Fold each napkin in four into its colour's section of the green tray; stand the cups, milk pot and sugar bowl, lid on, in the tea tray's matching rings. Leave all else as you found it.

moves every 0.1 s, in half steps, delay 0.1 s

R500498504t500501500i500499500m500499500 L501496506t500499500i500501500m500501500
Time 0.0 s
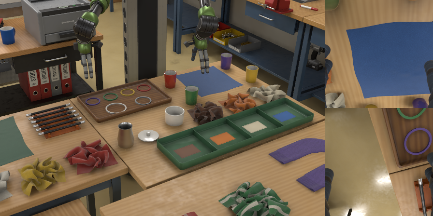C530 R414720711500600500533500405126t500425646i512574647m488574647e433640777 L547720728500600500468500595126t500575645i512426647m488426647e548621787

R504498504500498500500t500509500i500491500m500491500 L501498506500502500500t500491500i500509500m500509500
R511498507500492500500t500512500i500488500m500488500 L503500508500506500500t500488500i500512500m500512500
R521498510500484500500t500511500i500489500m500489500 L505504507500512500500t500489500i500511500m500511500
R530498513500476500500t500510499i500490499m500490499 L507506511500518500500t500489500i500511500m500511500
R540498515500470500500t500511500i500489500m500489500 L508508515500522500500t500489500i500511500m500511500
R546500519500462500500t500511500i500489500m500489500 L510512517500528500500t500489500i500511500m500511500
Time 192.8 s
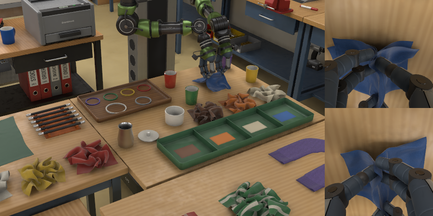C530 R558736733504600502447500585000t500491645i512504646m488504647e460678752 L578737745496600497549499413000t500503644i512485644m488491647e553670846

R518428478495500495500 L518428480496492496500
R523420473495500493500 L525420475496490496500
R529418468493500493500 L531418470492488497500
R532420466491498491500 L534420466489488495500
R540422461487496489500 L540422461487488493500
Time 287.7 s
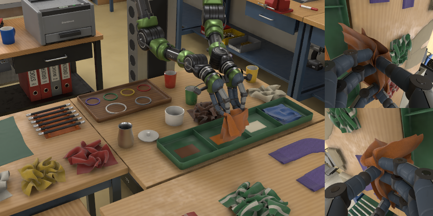C530 R563711601542574448475565572000t500495645i512508644m488507647e489683716 L578711610523573436532432434000t500503644i512483644m488491647e560665742

R500546504e504554498 L503550506e502556500
R500534504e504548496 L503538506e502552502
hold
hold
hold
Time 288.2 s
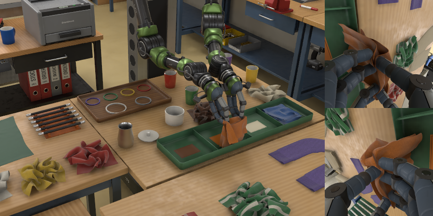C530 R563719601542574448475565572000t500495645i512508644m488507647e489693716 L578719609523573436532432434000t500503644i512483644m488491647e560675743

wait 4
R502498504
hold
hold
R506498499498500498500 L506502503
R509500495496500498500 L510504499498502498500
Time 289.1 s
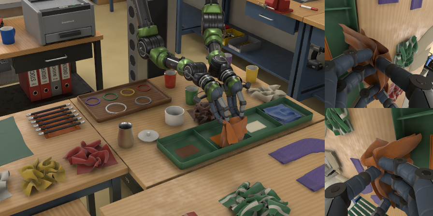C530 R563719601542574448475565572000t500495645i512508644m488507647e489693716 L578719610523573436532432434000t500503644i512483644m488491647e560676743

R517504490494500497500 L517506492496500496500
R518508486489500495500 L519512488491500495500
R518514484487502493500 L519520488489500493500
R515522488487500491500 L515526490489500493500
R511524495489500493500 L510526497491502493500
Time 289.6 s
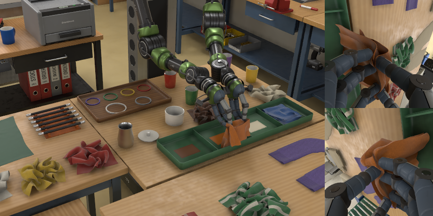C530 R566721597544570443477569568000t500495645i512508644m488507647e491692715 L581721606525569432530428437000t500503644i512483644m488491647e561672740

R506522501 L504524502
R504518504494500497500 L503522506496500496500
R501516506 L501518508496500498500
R497514512 L496516515
R491510523498500498500 L489510525
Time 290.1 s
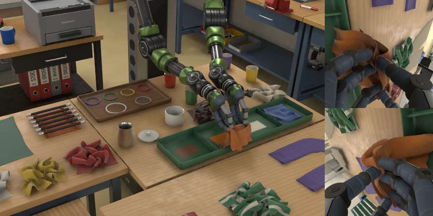C530 R567726597546566440479573565000t500495644i512508644m488507647e491692714 L581726606527566430528425440000t500503644i512483644m488491647e561667735

R482508534 L484508536
R477504543 L479506545
R475504543 L475506545
R477506541 L477508543
R478508537 L480508539
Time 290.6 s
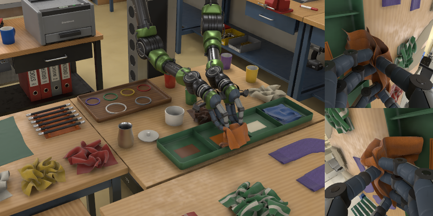C530 R563728603546565440480574564000t500495644i512508644m488506647e488695720 L578728612526566429528425440000t500503644i512483644m488491647e560676743

R482508532 L484510534
R485508526 L487508528
R488504520 L489506523
R492504515
hold
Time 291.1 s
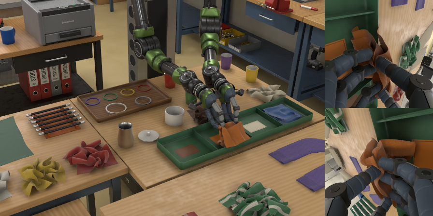C530 R560730608546565440480574565000t500495644i512508644m488506647e484698725 L575730617526566429528425440000t500503644i512483644m488491647e559682750

L499500506
hold
hold
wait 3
L502496504
R498494504 L503496506
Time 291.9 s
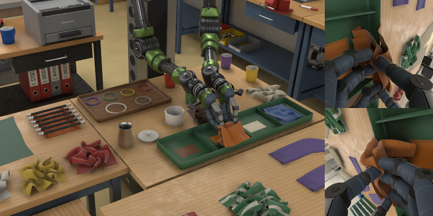C530 R560730609546565440480574565000t500495644i512508644m488506647e484698726 L574730618526566429528425440000t500503644i512483644m488491647e558683751

hold
hold
R500496502
hold
hold
hold
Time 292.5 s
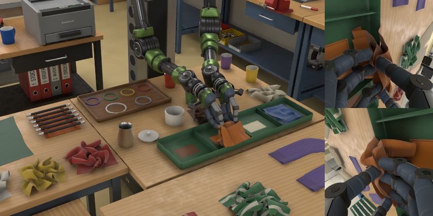C530 R560730609546565440480574564000t500495644i512508644m488507647e483698726 L574730618526566429528425440000t500503644i512483644m488491647e559683752

R500488500 L502490502
R500480500 L502480500
R502470496 L504468496
R505462491 L503460492
R511454487502498502500 L507454487502500502500
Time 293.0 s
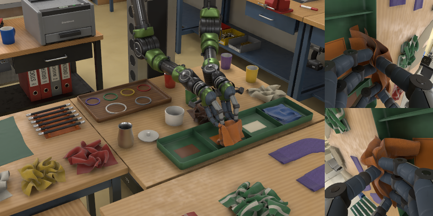C530 R560727609546565440480574565000t500495644i512508644m488507647e484698726 L575727617526566429528425440000t500503644i512483644m488491647e559683752

R514452480 L508450483
R515454476 L512454479502500502500
R517460474500500500500 L513458476502500502500
R522464467498500498500 L517464472
R526470463496500498500 L519468470
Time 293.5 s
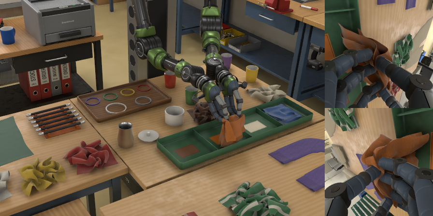C530 R563719604546566441479573565000t500495644i512508644m488506647e486696722 L577719613526567430528426439000t500503644i512483644m488491647e559681749

R529476458496500496500 L521476469
R529484456494500497500 L520482467
R526490461 L519490472
R520496467494500497500 L515496476
R517500474 L512500484
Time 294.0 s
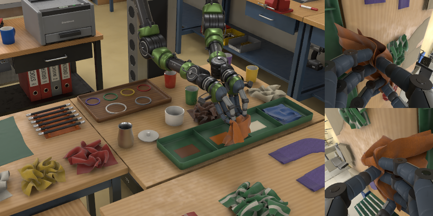C530 R568716595547563439480575563000t500495644i512508644m488507647e491692714 L580716606526567431529426439000t500503644i512483644m488491647e561674742

R514502480 L509502489
R511500487496500498500 L507502495
Re509490489 Le502482486
hold
L500494504
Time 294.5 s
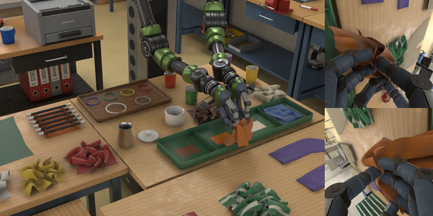C530 R571717591548562437481577561000t500495644i512508644m488507647e494690710 L582717603526567431529426439000t500503644i512483644m488491647e562671738

hold
hold
L500496504
hold
hold
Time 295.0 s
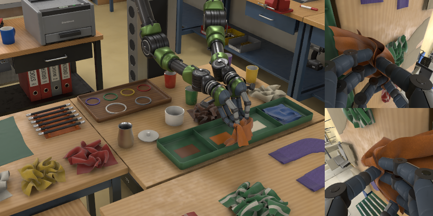C530 R571717591548561437481577561000t500495644i512508644m488507647e494689710 L582717603526567431529426439000t500503644i512483644m488491647e562669737

hold
R498488502500502500500 L500490504
R498482502 L502484504
R498478502 L502480504
R500476504 L504478504
R498474504 L504478502
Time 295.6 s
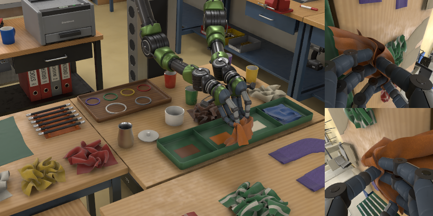C530 R571715591548561437482577561000t500495644i512508644m488507647e494689710 L582715603526567431529426439000t500503644i512483644m488491647e562669737

R498474504 L504476502
hold
hold
hold
hold
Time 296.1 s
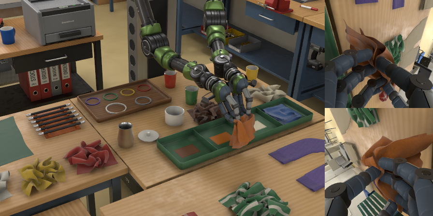C530 R571712591548561437482577561000t500495644i512508644m488507647e494689710 L583712602526567431529426439000t500503644i512483644m488491647e562669737

hold
hold
hold
hold
hold
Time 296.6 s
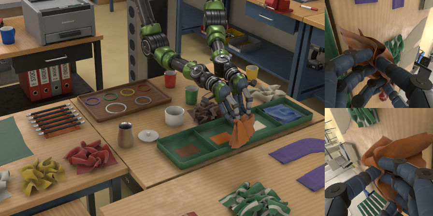C530 R571712591548561437482577561000t500495644i512508644m488507647e494689710 L583712602526567431529426439000t500503644i512483644m488491647e562669737

hold
hold
hold
hold
hold
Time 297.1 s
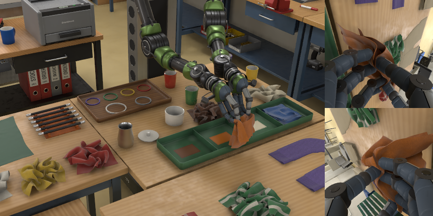C530 R571712591548561437482577561000t500495644i512508644m488507647e494689710 L583712602526567431529426439000t500503644i512483644m488491647e562669737

hold
hold
hold
hold
R502494498 L500496504
R507494493502500502500 L500496502
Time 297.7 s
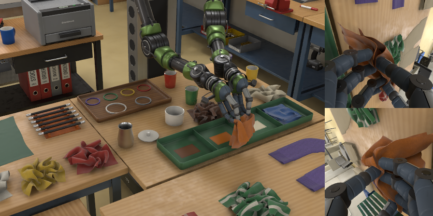C530 R571712591548561437482577561000t500495644i512508644m488507647e494689710 L583712602526567431529426439000t500503644i512483644m488491647e562669737

R513496486504500502500 L502498498502500502500
R516500484506500503500 L502500498504500504500
R512506484509500505500 L502506498
R509508489507500505500 L500512502504500504500
R504518496507500505500 L500520504504500502500
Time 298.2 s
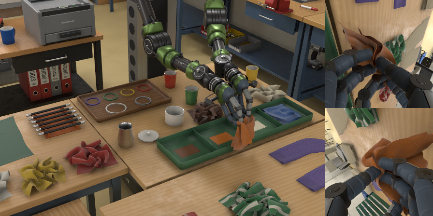C530 R573713588547564439480575564000t500495644i512508644m488507647e496686707 L583713601525569432530428438000t500503644i512483644m488491647e562667735

R500526500506500503500 L499528506504500502500
R496530504 L499532508
R495530507504500504500 L497530510502500502500
R489524513 L498526514
R484518520502500502500 L496522519
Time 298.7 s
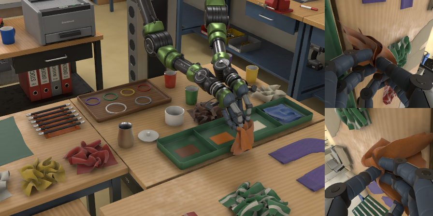C530 R574719588545568442478572566000t500495644i512508644m488507647e498685705 L583719601524571433530429436000t500503644i512483644m488491647e562663732

R479514529502500502500 L494516521
R476510533 L493512525
R476510533502500502500 L493510525
R478510533 L493510525
R480510533 L491510525
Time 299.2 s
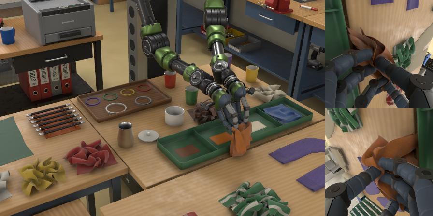C530 R570722593544569443477570567000t500495644i512508644m488507647e495688709 L581722604524571434531430436000t500503644i512483644m488491647e562666735

R480508533502500500500 L489508525498500498500
R480508533 L487508528
R480508533502500502500 L487506528
R480508533 L487506528
R482508532 L487506528498500500500
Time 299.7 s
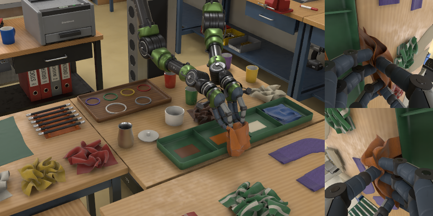C530 R566724599544570444477569568000t500495644i512508644m488507647e491692715 L579725609524570433530429436000t500503644i512483644m488491647e561673740

R482508532 L487508528
R484510532 L485510530
R482510532 L485508530
R482510532 L485510530
R483510530 L487508528
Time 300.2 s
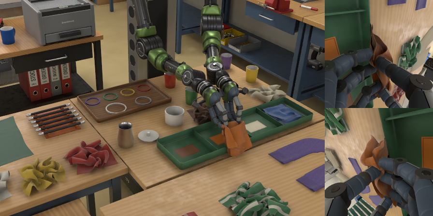C530 R563726604544570444477569568000t500495644i512508644m488507647e487695721 L577727613524570433530429437000t500503644i512483644m488491647e560679746

R485508526 L487508526
R488508521 L490506521
R492504515 L492504517
R495502511
hold
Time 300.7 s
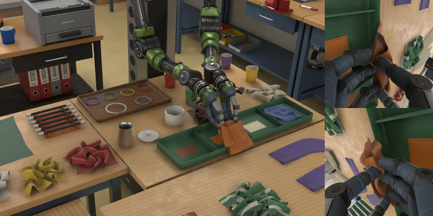C530 R560729609544570444477569568000t500495644i512508644m488507647e484697725 L574729618524570433530429437000t500503644i512483644m488491647e559682751

hold
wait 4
R499500506 L499500506
R495502509 L497502508
R491506513 L494506515
R490508517 L490508517498500498500
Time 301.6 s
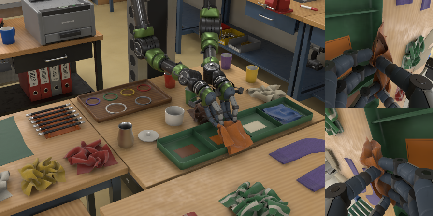C530 R559729610544570444477569568000t500495644i512508644m488507647e484698726 L574729618524570433530429437000t500503644i512483644m488491647e559683751

R486512522 L486512522
R485514526498500498500 L485514526498500498500
R485516526 L485516528
R485518528 L485516528498500498500
R485518528 L485516528
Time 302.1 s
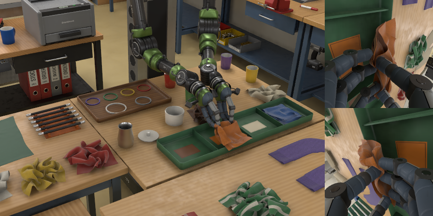C530 R557732614544570443477570568000t500495644i512508644m488507647e481699730 L571732622525569432529428438000t500503644i512483644m488491647e558686755

R485518526 L485520528
R485518526 L485518528
R485518526 L487518528
R485516524504500502500 L487516526504500504500
R486514522507500505500 L488514521509500505500
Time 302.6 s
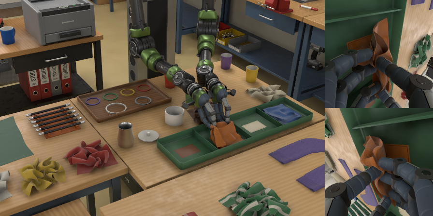C530 R554736619544570443477570568000t500495644i512508644m488507647e478701734 L568736627525568432529427438000t500503644i512483644m488491647e557689760

R490510517509500507500 L490510517511500507500
R494508515509500505500 L494508515509500505500
R497504510506500503500 L495504511
L499500506502500502500
hold
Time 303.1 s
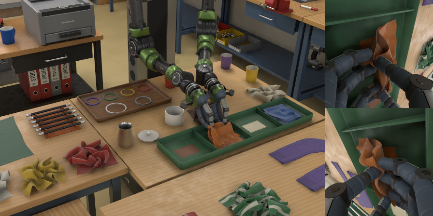C530 R552738622542574447475566571000t500495644i512508644m488507647e477701736 L566739630523573435531432434000t500503644i512483644m488491647e556690762

L500498502
hold
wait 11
R500500502504500502500 L500498502504500504500
R500502500509500505500 L500500502509500505500
R500502498515502508500 L502502500515500508500
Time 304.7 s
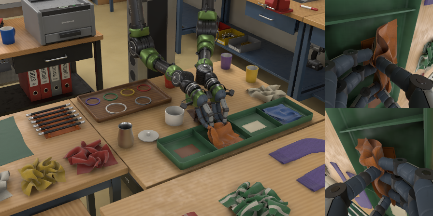C530 R552739622542575448475564572000t500495644i512508644m488507647e477701736 L566739630522574436532433433000t500503644i512483644m488491647e556690762

R500504498520502512500 L502506498520500512500
R502506498524502513500 L502506498522500514500
R502508498526502515500 L502508498524500515500
R502508498526502515500 L502506498526500515500
R502508498526502515500 L500508498526500515500
